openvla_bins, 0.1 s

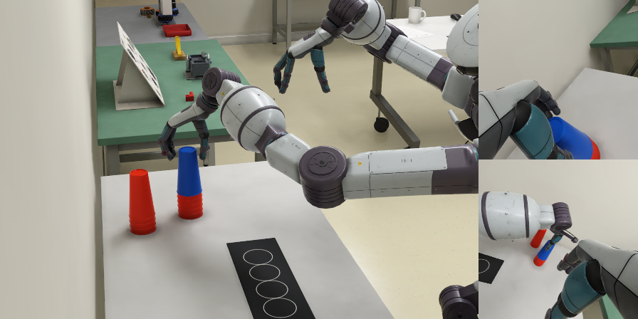R 184 -209 1946, 1 92 39, -100 -2 7, 104, tips 21 -5 154, 30 118 157, 6 121 154. L -153 -19 2003, 2 92 39, 98 7 -20, 73, tips 21 -11 153, 30 -105 155, 6 -104 154. Base. Camera 964, -2 -92 -39

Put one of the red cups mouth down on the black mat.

128 128 128 128 128 128 222 128 128 128 128 128 128 128 128 128 127 130 129 128 128 128 120 128 125 128 128 131 128 128 131 128 128 128 128
